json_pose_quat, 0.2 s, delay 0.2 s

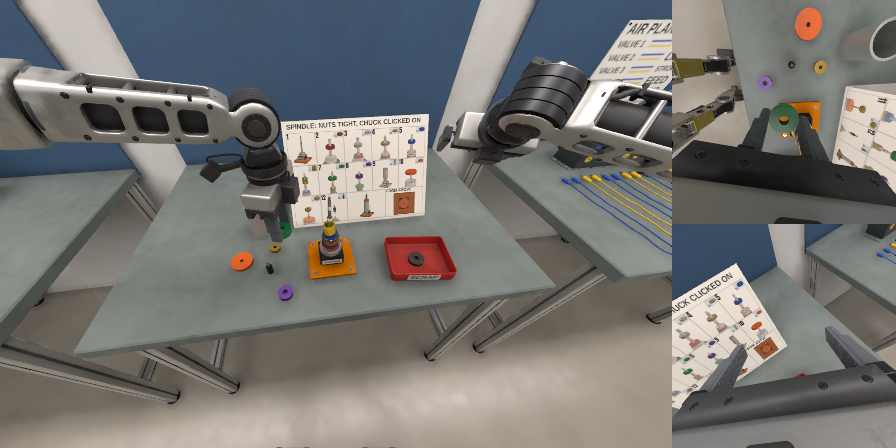R 548 -278 285, 73 -23 -65, -30 -95 0, 110. L 426 109 184, 0 0 -100, 99 -15 0, 39. Base. Head 0 46. Camera 121 0 508, 70 0 -72, 0 -100 0
{"right": {"position": [0.548, -0.278, 0.285], "rotation": [0.065, 0.897, -0.137, 0.416], "gripper": 0.110}, "left": {"position": [0.426, 0.109, 0.184], "rotation": [0.002, -0.758, -0.652, 0.000], "gripper": 0.039}, "base": [0.000, 0.000, 0.000], "head": [-0.001, 0.802]}

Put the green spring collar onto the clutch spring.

{"left": {"position": [0.462, 0.042, 0.245], "rotation": [-0.004, -0.751, -0.660, -0.001], "gripper": 0.026}, "head": [-0.002, 0.801]}
